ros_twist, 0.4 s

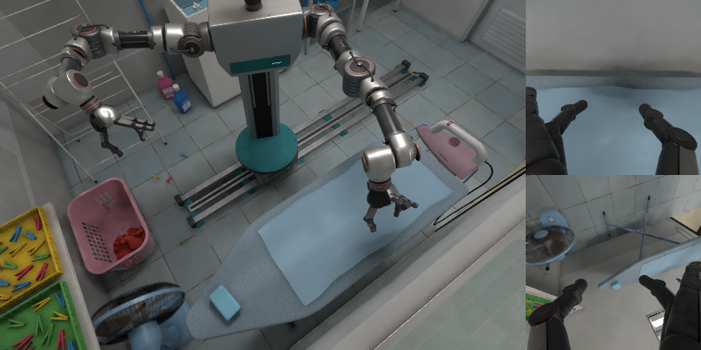R 519 -493 1128, 42 39 -82, -32 91 27, 76, tips 0 -48 145, 23 101 131, 0 46 147, -23 101 131. L 875 300 1011, 46 20 -87, 38 -92 -1, 76, tips 0 48 145, 23 -102 129, 0 -46 147, -23 -102 129. Base. Camera 1139 -69 1913, -48 1 -88, 13 99 -7

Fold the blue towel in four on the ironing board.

right_twist: {linear: {x: 0.083, y: 0.026, z: 0.061}, angular: {x: 0.39, y: -0.94, z: 0.38}}
right_gripper: {position: 0.076}
right_thumb: {thumb_x: 0.000, thumb_y: 0.000, thumb_z: 0.000}
right_index: {index_x: 0.000, index_y: 0.000, index_z: 0.000}
right_middle: {middle_x: 0.000, middle_y: 0.000, middle_z: 0.000}
right_ring: {ring_x: 0.000, ring_y: 0.000, ring_z: 0.000}
left_twist: {linear: {x: 0.000, y: 0.000, z: 0.000}, angular: {x: 0.00, y: 0.00, z: 0.00}}
left_gripper: {position: 0.076}
left_thumb: {thumb_x: 0.000, thumb_y: 0.000, thumb_z: 0.000}
left_index: {index_x: 0.000, index_y: 0.000, index_z: 0.000}
left_middle: {middle_x: 0.000, middle_y: 0.000, middle_z: 0.000}
left_ring: {ring_x: 0.000, ring_y: 0.000, ring_z: 0.000}
cmd_vel: {linear: {x: 0.000, y: 0.000}, angular: {z: 0.000}}
